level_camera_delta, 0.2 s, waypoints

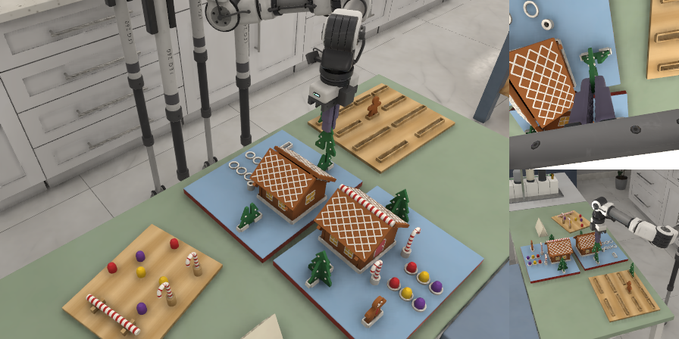R 169 617 806, 0 100 -1, 73 0 68, 5. Base. Camera 781, 0 68 73, 100 0 0

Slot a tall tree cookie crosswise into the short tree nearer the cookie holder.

R502506501501499500495 B500500500
